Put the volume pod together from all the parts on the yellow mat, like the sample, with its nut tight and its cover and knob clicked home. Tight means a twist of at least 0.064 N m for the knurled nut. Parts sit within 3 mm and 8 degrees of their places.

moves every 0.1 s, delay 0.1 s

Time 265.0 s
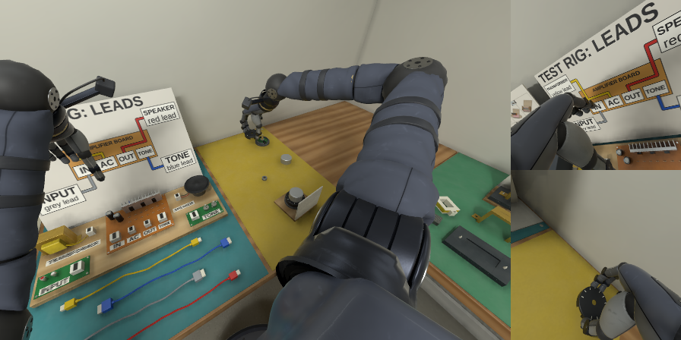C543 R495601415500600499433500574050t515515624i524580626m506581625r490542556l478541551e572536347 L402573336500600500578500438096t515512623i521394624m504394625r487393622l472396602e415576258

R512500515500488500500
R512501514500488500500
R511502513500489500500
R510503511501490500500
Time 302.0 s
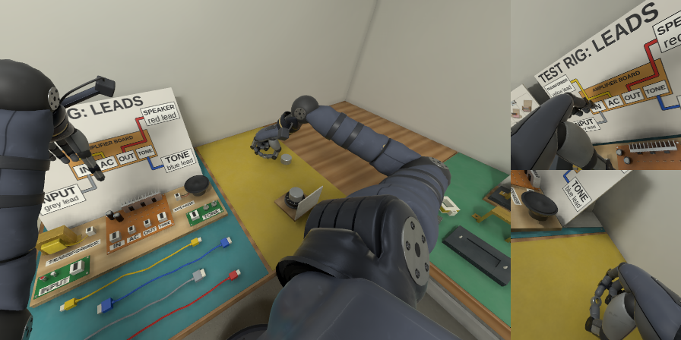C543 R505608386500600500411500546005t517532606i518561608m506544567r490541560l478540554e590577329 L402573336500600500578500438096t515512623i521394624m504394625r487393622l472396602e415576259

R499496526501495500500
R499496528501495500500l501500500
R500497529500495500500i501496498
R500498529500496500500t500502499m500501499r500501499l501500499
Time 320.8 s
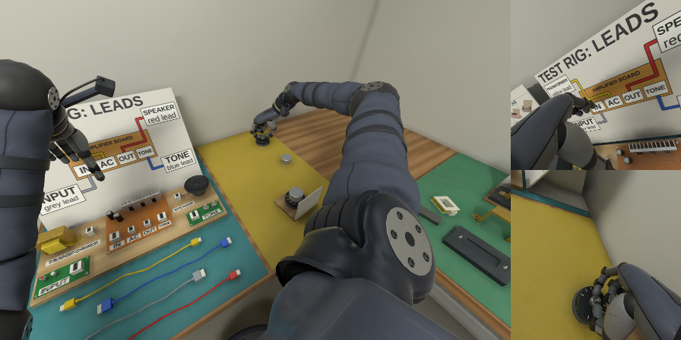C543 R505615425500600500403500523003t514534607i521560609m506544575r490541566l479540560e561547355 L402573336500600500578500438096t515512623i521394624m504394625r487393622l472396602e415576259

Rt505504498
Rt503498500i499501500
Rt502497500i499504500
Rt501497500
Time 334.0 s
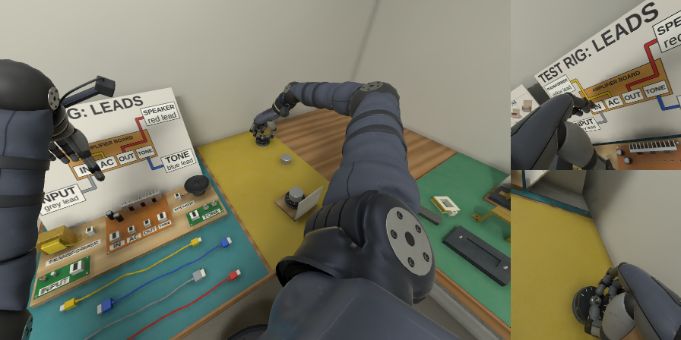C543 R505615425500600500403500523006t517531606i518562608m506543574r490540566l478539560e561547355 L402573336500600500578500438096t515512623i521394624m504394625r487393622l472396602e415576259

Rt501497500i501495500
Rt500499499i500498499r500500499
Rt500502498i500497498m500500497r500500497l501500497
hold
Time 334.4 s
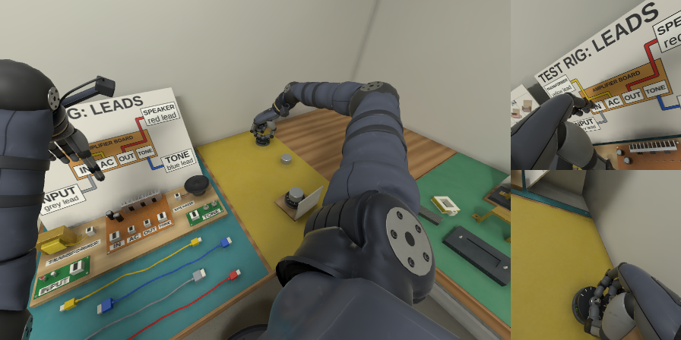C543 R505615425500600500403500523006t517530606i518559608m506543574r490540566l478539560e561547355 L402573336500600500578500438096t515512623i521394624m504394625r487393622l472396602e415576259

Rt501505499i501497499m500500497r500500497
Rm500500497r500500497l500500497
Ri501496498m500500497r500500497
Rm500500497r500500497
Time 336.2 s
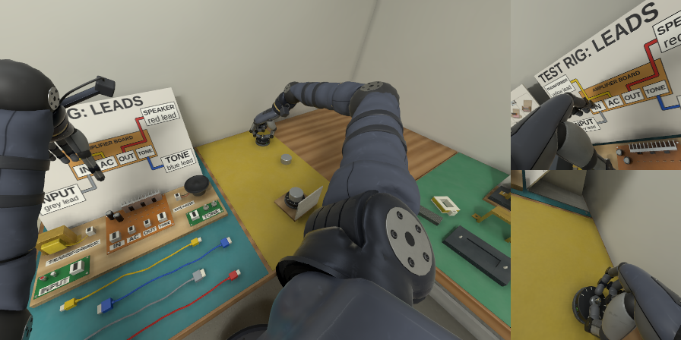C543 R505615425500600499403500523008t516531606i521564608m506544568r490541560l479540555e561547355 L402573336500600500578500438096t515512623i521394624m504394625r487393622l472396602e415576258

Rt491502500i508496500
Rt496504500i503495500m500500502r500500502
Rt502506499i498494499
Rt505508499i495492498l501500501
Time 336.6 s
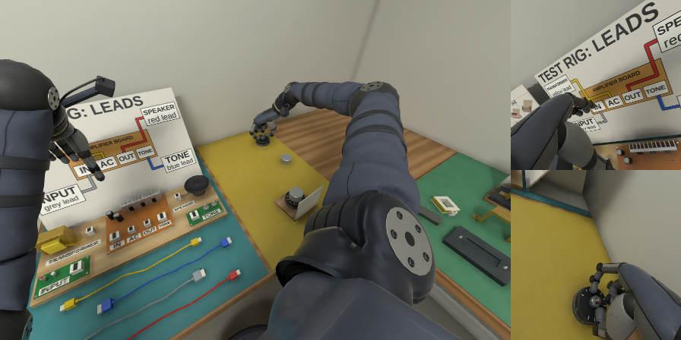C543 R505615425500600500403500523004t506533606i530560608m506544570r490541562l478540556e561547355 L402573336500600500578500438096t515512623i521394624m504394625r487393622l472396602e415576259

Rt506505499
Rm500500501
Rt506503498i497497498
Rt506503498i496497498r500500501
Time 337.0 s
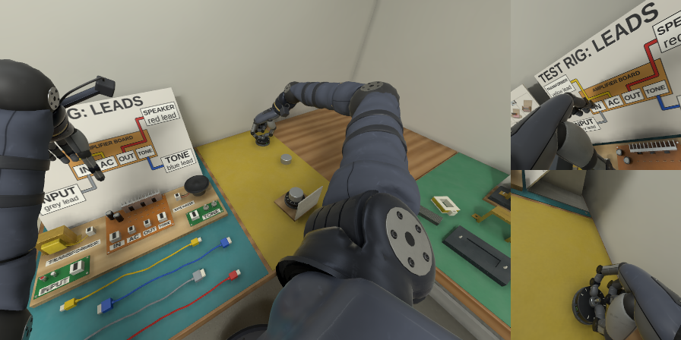C543 R505615426500600500403500523000t508535607i527556608m506544571r490541563l479540557e561547355 L402573336500600500578500438096t515512623i521394624m504394625r487393622l472396602e415576259

Rt507503498i496497498
Rt507504498i496497498l500500501
Rt507504497i496497497
Rt507504497i496496497
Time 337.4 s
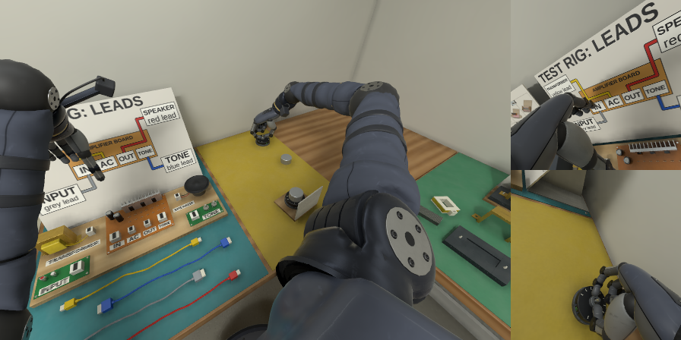C543 R505615425500600500403500523003t513534607i523559609m506544571r490541564l479540558e561547355 L402573336500600500578500438096t515512623i521394624m504394625r487393622l472396602e415576259

hold
Rt503499500i498500500
Rt503498499i499503499
Rt502497499i499504499
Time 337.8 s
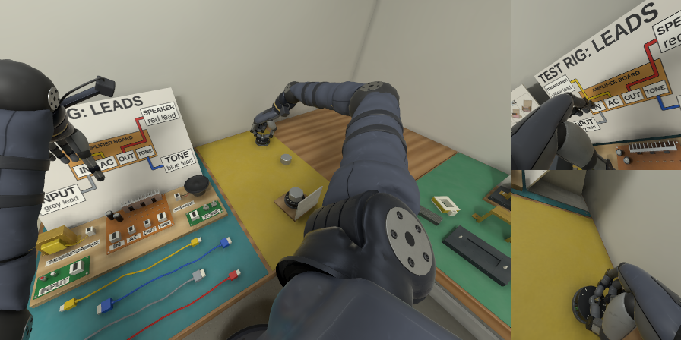C543 R505615425500600499403500523004t517533607i518561609m506544571r490541564l479540558e561547355 L402573336500600500578500438096t515512623i521394624m504394625r487393622l472396602e415576258

Rt499498500i501503500
Rt494499500i506501500
Rt489501500i510498500
Rt489502500i510496500
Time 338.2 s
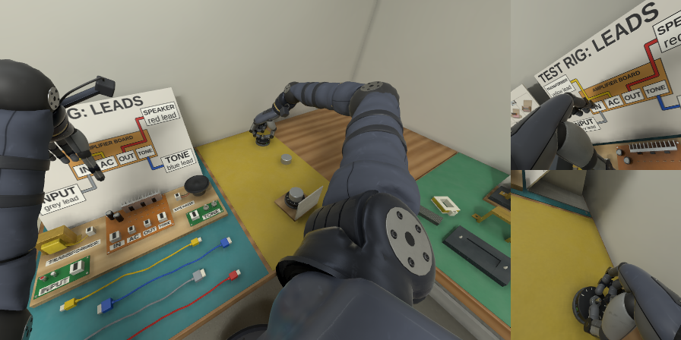C543 R505615425500600499403500523008t515530606i522564608m506544571r490541564l479540558e561547355 L402573336500600500578500438096t515512623i521394624m504394625r487393622l472396602e415576258

Rt493503500i505495500
Rt499505500i500494499
Rt503507499i496493498
Rt505507499i496493498
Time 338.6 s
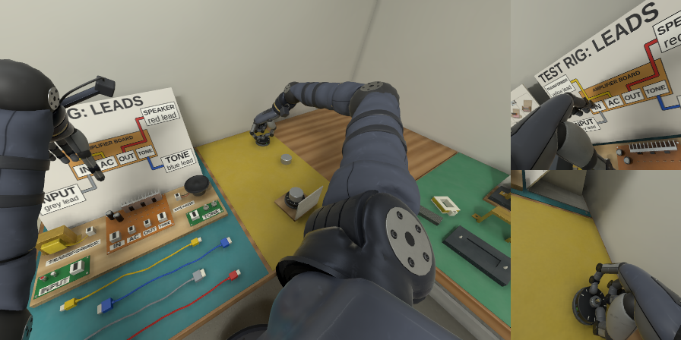C543 R505615425500600499403500523001t507535606i528558608m506544571r490541564l479540558e561547355 L402573336500600500578500438096t515512623i521394624m504394625r487393622l472396602e415576258

Rt505504499i497496499
hold
Rt506503498i496497498
Rt507503498i496498498
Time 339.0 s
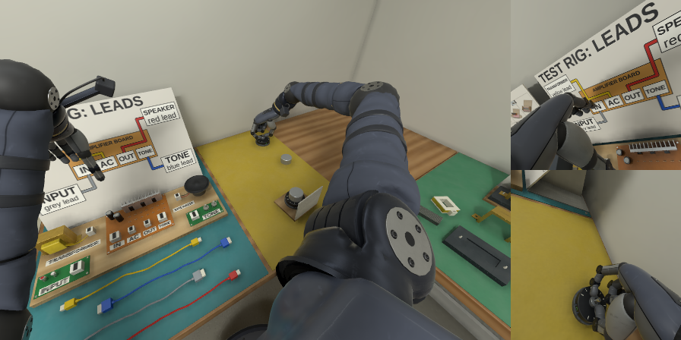C543 R505615425500600500403500523000t509535607i527556608m506544571r490541564l479540558e561547355 L402573336500600500578500438096t515512623i521394624m504394625r487393622l472396602e415576259

Rt507503498i495498498
Rt507504497i495497497
Rt507504497
Ri497495497
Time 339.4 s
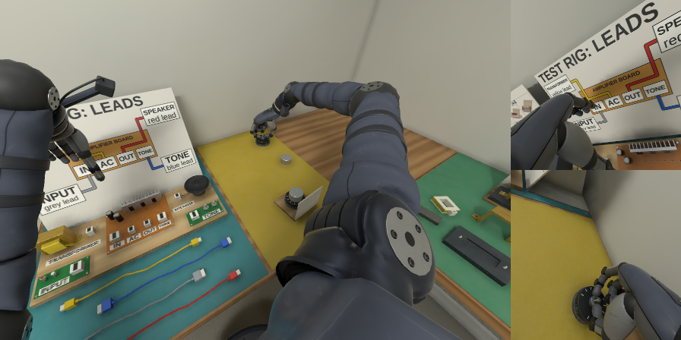C543 R505615425500600500403500523003t514534607i521560609m506544571r490541564l479540558e561547355 L402573336500600500578500438096t515512623i521394624m504394625r487393622l472396602e415576259

Rt505504498i499495498
Rt503499500i499501500
Rt502497499i499504500
Ri500504499
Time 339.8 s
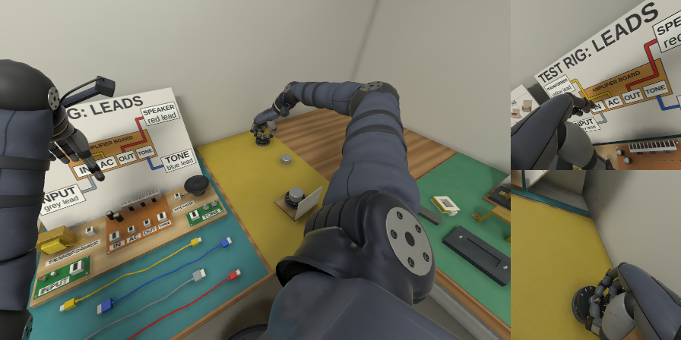C543 R505615426500600500403500523004t518533607i518560608m506544571r490541564l479540558e561547355 L402573336500600500578500438096t515512623i521394624m504394625r487393622l472396602e415576258

Rt496498500i504503500
Rt491501500i509499500
Rt488502500i511496500
Rt491503500i507495500
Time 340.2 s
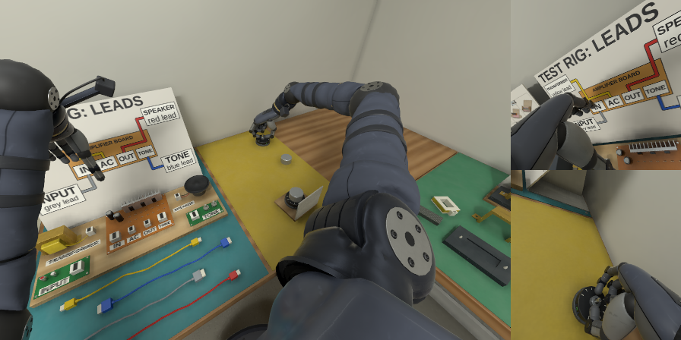C543 R505615425500600499403500523009t515530606i522564608m506544571r490541564l479540558e561547355 L402573336500600500578500438096t515512623i521394624m504394625r487393622l472396602e415576258

Rt497504500i502495500
R500500500t502506500i497494499
Rt505507499i496493498
Rt505505499
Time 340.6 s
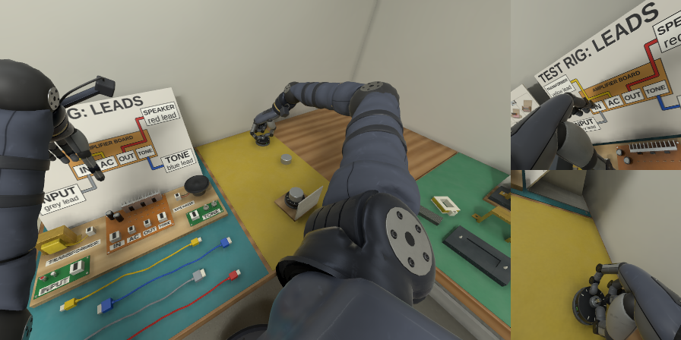C543 R505616425500600500403500523000t508535606i527557608m506544571r490541564l479540558e561547355 L402573336500600500578500438096t515512623i521394624m504394625r487393622l472396602e415576259

Ri497496498
Rt505503498i496497498
Rt506503498
Rt507503498i496497498
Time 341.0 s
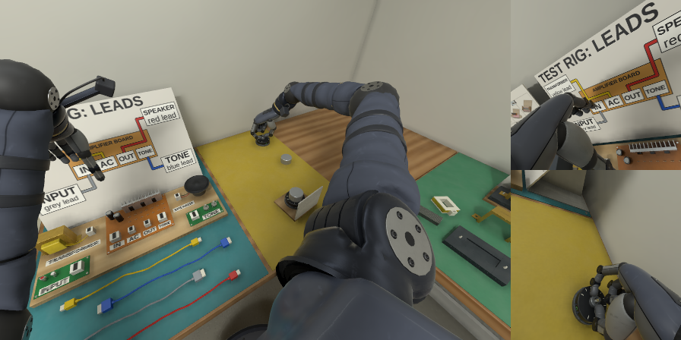C543 R505615425500600500403500523001t509535607i525557609m506544571r490541564l479540558e561547355 L402573336500600500578500438096t515512623i521394624m504394625r487393622l472396602e415576259

Rt508504497i496497497
Ri495496497
Rt506504497
Rt505504498
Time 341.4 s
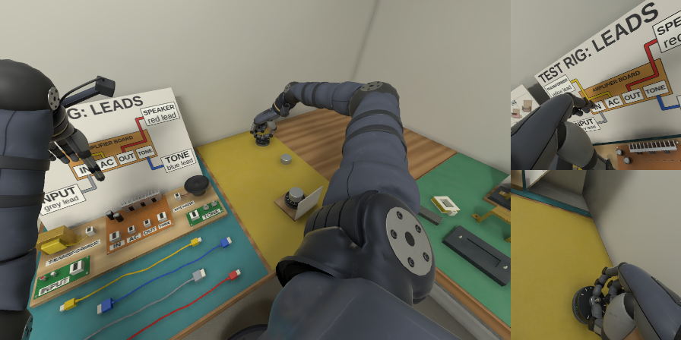C543 R505615426500600500403500523003t515534607i521560609m506544571r490541564l479540558e561547355 L402573336500600500578500438096t515512623i521394624m504394625r487393622l472396602e415576259

Rt503499500i499500500
Rt503498499i499503499
Rt502497499i499504499
Rt498498500i502503500
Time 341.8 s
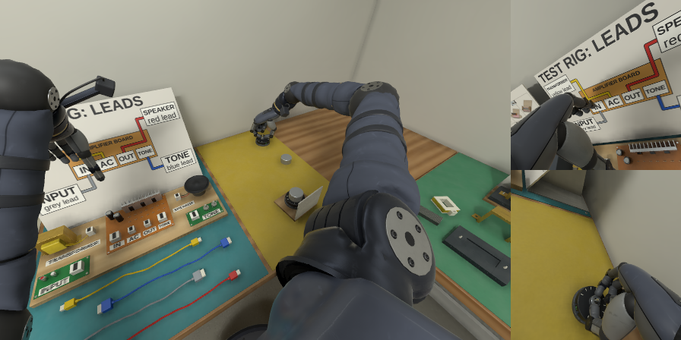C543 R505615425500600499403500523005t518532607i518561609m506544571r490541564l479540558e561547355 L402573336500600500578500438096t515512623i521394624m504394625r487393622l472396602e415576259

Rt493499500i507501500
Rt489502500i511498500
Rt489503500i509496500
Rt494504500i504495500
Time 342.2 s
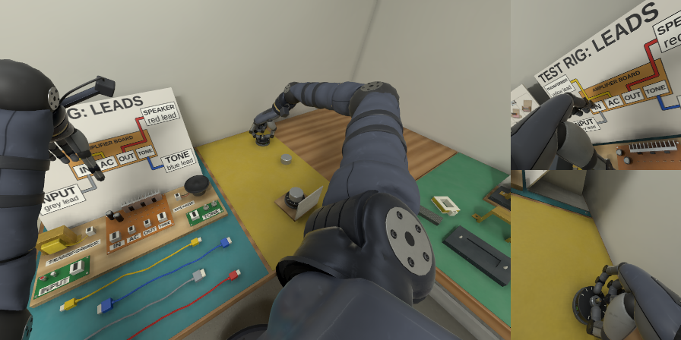C543 R505616425500600499403500523008t512531606i525564608m506544571r490541564l479540558e561547355 L402573336500600500578500438096t515512623i521394624m504394625r487393622l472396602e415576258

Rt500505500i499494499
Rt504507499i496493498
Rt506505499i496494498
hold
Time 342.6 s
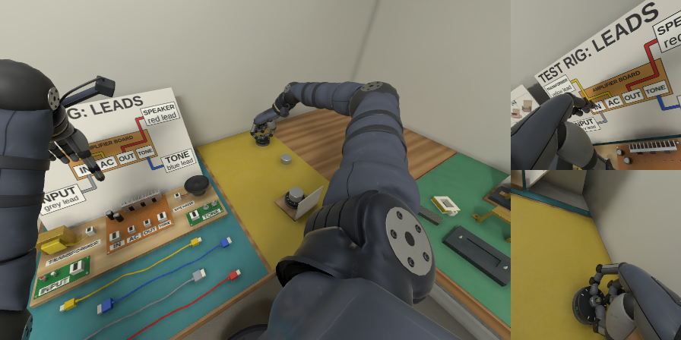C543 R505616425500600500403500523000t507536606i527557607m506544571r490541564l479540558e561547355 L402573336500600500578500438096t515512623i521394624m504394625r487393622l472396602e415576258

Rt505503498
Rt506503498i497497498
Rt507503498i496497498
Rt507503498i495497498
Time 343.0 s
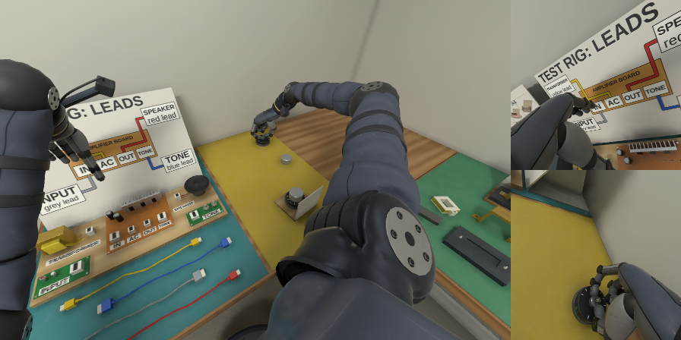C543 R505615425500600500403500523001t509535607i526557608m506544571r490541564l479540558e561547355 L402573336500600500578500438096t515512623i521394624m504394625r487393622l472396602e415576258

Rt507504498i495497498
Rt507504497i496496497
Ri497495497
Rt504499499i498500499
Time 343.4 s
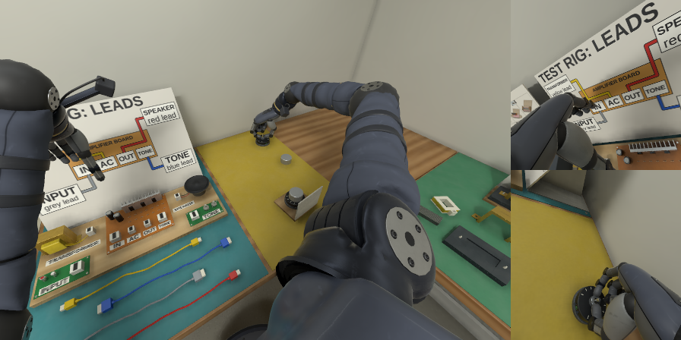C543 R505615426500600500403500523004t516533607i519560609m506544571r490541564l479540558e561547355 L402573336500600500578500438096t515512623i521394624m504394625r487393622l472396602e415576259

Rt503498499i499502499
Rt502497500i499504500
Rt500498500i501504500
Rt495499500i505502500
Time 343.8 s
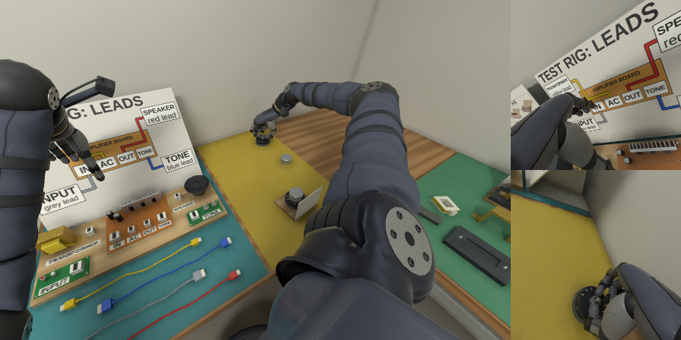C543 R505615425500600499403500523007t519531606i518562608m506544571r490541564l479540558e561547355 L402573336500600500578500438096t515512623i521394624m504394625r487393622l472396602e415576259

Rt490501500i509498500
Rt488502500i510496500
Rt492503500i507495500
Rt498505499i502495499
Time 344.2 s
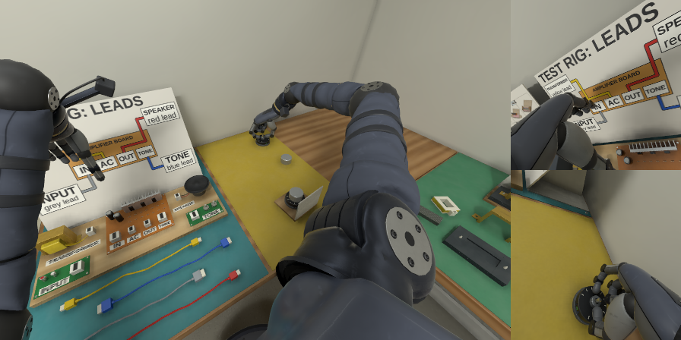C543 R505616425500600499403500523007t510531606i526562608m506544571r490541564l479540558e561547355 L402573336500600500578500438096t515512623i521394624m504394625r487393622l472396602e415576259

Rt503507499i497493498
Rt505507499i495493498
Rt505504500
hold
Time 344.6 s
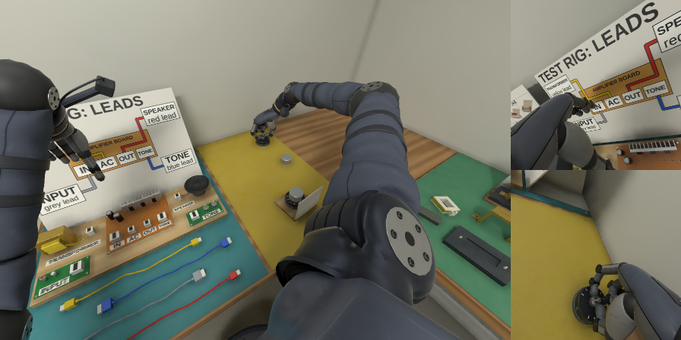C543 R505615425500600500403500523000t508536606i527556607m506544571r490541564l479540558e561547355 L402573336500600500578500438096t515512623i521394624m504394625r487393622l472396602e415576259

Rt506503498i497497498
Rt506503498i496497498
Rt507503498i495497498
Rt507504498i495497498
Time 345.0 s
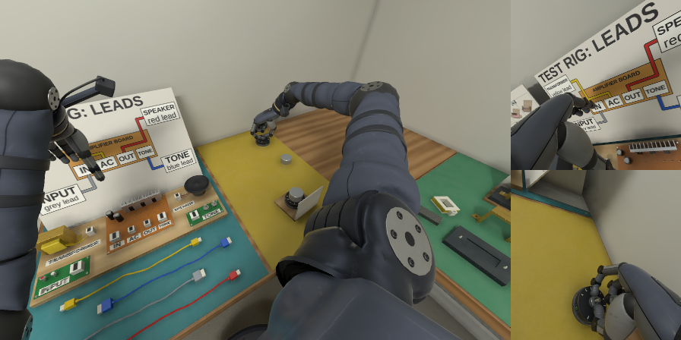C543 R505615425500600500403500523001t510535607i525558608m506544571r490541564l479540558e561547355 L402573336500600500578500438096t515512623i521394624m504394625r487393622l472396602e415576259

Rt507504497i496496497
Rt507504497i497495497
hold
Rt503499499i499501499
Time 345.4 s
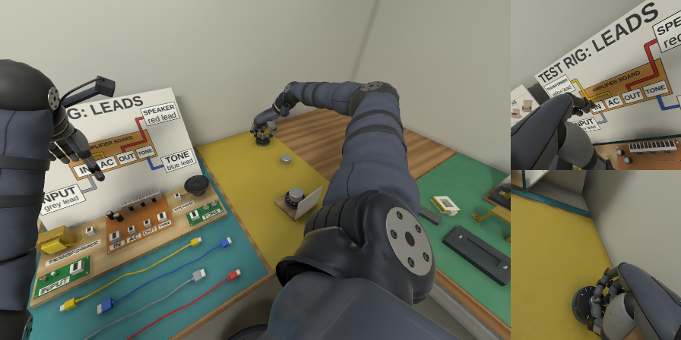C543 R505615426500600500403500523004t516533607i519560609m506544571r490541564l479540558e561547355 L402573336500600500578500438096t515512623i521394624m504394625r487393622l472396602e415576259

Rt502498499i499504499
Rt501497500i500504500
Rt497498500i503503500
Rt492500500i508499500
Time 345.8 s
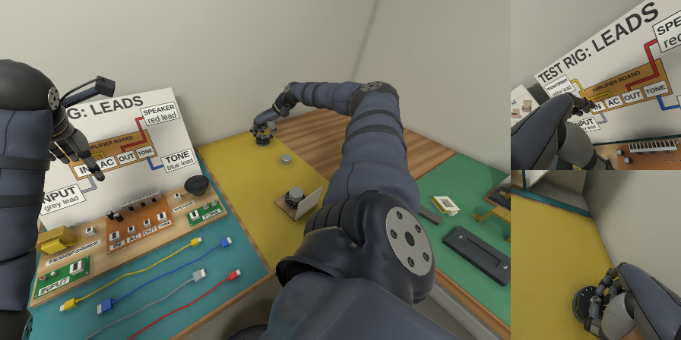C543 R505615425500600499403500523007t519531606i518564608m506544571r490541564l479540558e561547355 L402573336500600500578500438096t515512623i521394624m504394625r487393622l472396602e415576259

Rt489502500i511497500
Rt490502500i509496500
Rt495504500i503495500
Rt501506500i498493499
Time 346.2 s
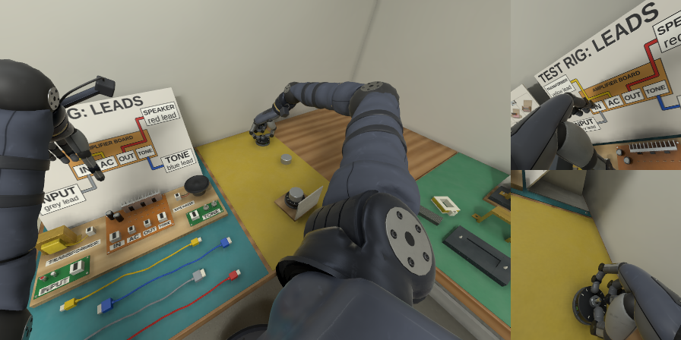C543 R505616425500600499403500523006t508532606i529562608m506544571r490541564l479540558e561547355 L402573336500600500578500438096t515512623i521394624m504394625r487393622l472396602e415576259

Rt505507499i496492498
Rt506505499i496494498
hold
Rt505503498i496497498
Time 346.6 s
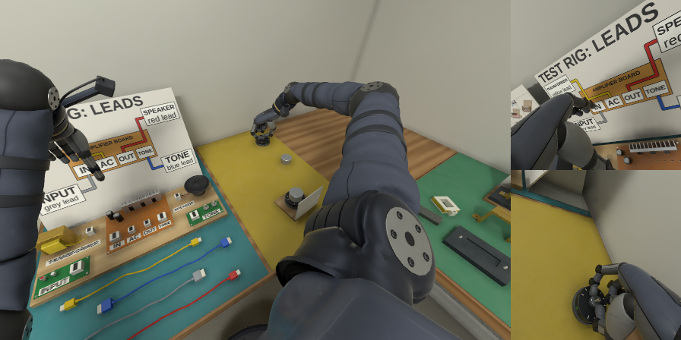C543 R505615425500600500403500523000t509536607i527556608m506544571r490541564l479540558e561547355 L402573336500600500578500438096t515512623i521394624m504394625r487393622l472396602e415576259

Rt506503498i496497498
Rt506503498i495497498
Rt507504498i495497497
Rt507504498i495496497
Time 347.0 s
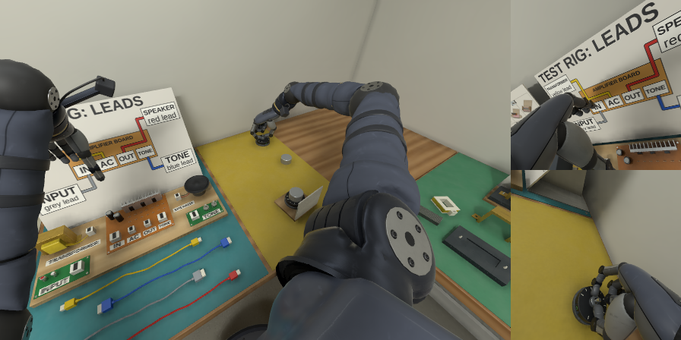C543 R505615425500600500403500523002t511534607i524558609m506544571r490541564l479540558e561547355 L402573336500600500578500438096t515512623i521394624m504394625r487393622l472396602e415576259

Rt507504498
hold
Rt503499499i499499499
Rt502498499i499502499
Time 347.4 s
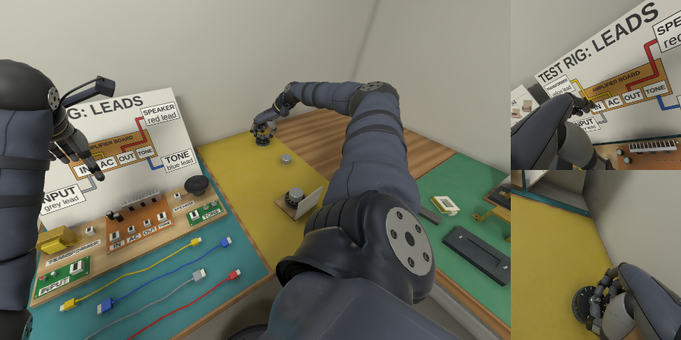C543 R505615426500600500403500523004t517533607i519561609m506544571r490541564l479540558e561547355 L402573336500600500578500438096t515512623i521394624m504394625r487393622l472396602e415576259

Rt502497499i499504499
Rt499498500i501504500
Rt494499500i506501500
Rt489501500i510498500
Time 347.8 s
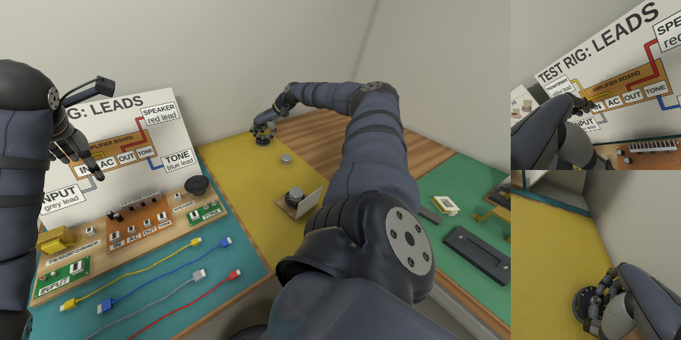C543 R505616425500600499403500523009t519530606i518564608m506544571r490541564l479540558e561547355 L402573336500600500578500438096t515512623i521394624m504394625r487393622l472396602e415576259

Rt488503500i510496500
Rt493504500i505495500
Rt499505500i500494499
Rt504507499i497493498
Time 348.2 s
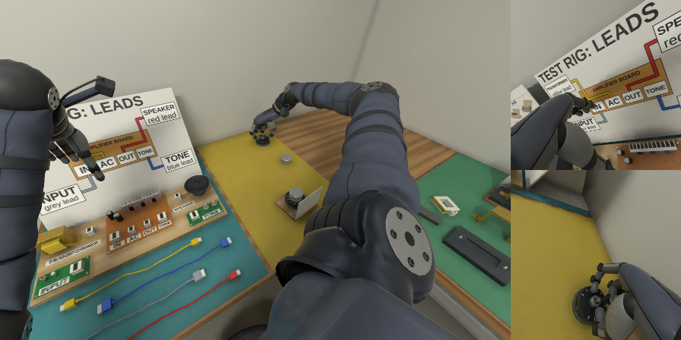C543 R505616425500600499403500523005t506533606i529561608m506544571r490541564l479540558e561547355 L402573336500600500578500438096t515512623i521394624m504394625r487393622l472396602e415576259

Rt505507499i496493498
Rt505504499i497496499
Ri496496498
Rt506503498i496497498
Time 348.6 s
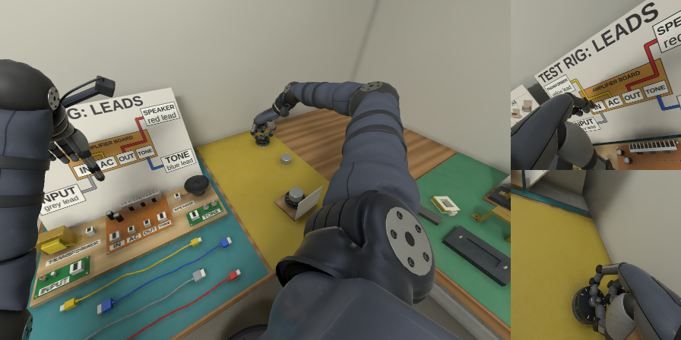C543 R505615425500600500403500523000t508536607i527557608m506544571r490541564l479540558e561547355 L402573336500600500578500438096t515512623i521394624m504394625r487393622l472396602e415576259

Rt507503498i496497498
Rt507504497i495497497
Rt507504497
Rt507504497i496495497
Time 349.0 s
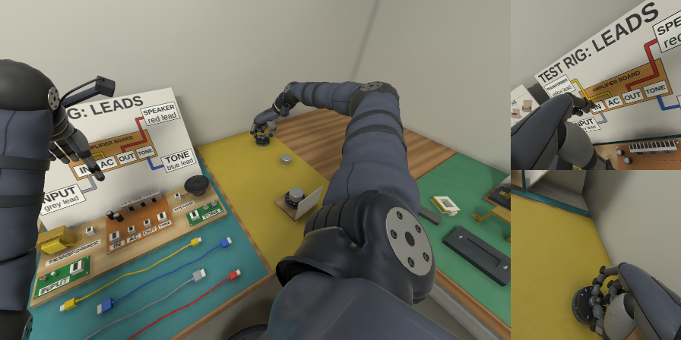C543 R505615425500600500403500523003t513534607i522560609m506544571r490541564l479540558e561547355 L402573336500600500578500438096t515512623i521394624m504394625r487393622l472396602e415576259

hold
Rt504505498
Rt502499500i499501500
Rt502497500i499504500
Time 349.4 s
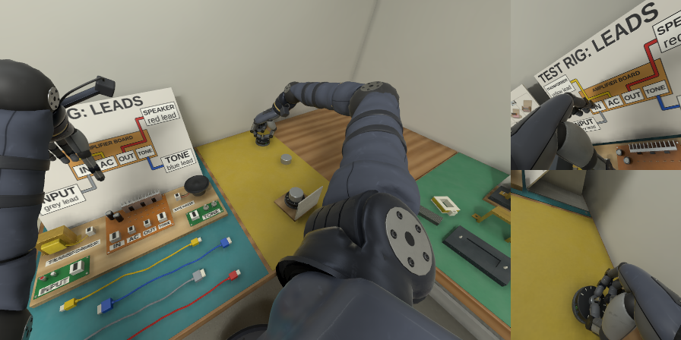C543 R505615425500600499403500523004t518533606i519560609m506544571r490541564l479540558e561547355 L402573336500600500578500438096t515512623i521394624m504394625r487393622l472396602e415576258

Rt501497500
Rt496498500i504503500
R500500500t491500500i509499500
Rt488502500i511497499
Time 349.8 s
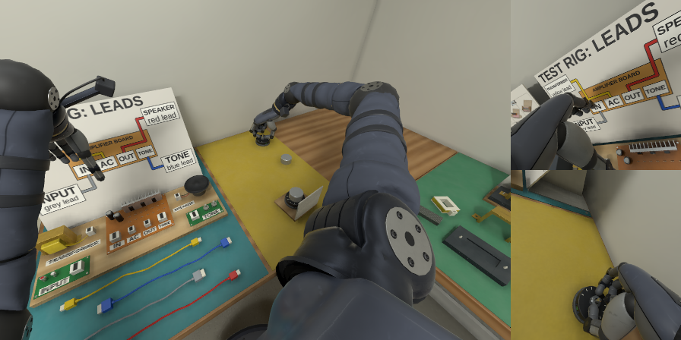C543 R505616425500600499403500523009t517530606i520564609m506544571r490541564l479540558e561547355 L402573336500600500578500438096t515512623i521394624m504394625r487393622l472396602e415576258

Rt491503500i507495499
Rt497504500i502495499
Rt502506499i497493499
Rt505507498i496493498
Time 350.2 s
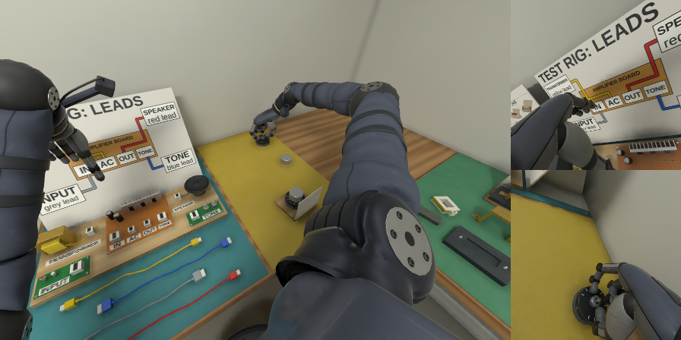C543 R505616425500600500403500523004t506533606i529559608m506544571r490541564l479540558e561547355 L402573336500600500578500438096t515512623i521394624m504394625r487393622l472396602e415576259

Rt505505499i496495499
hold
Rt505504498i496497498
Rt506504498
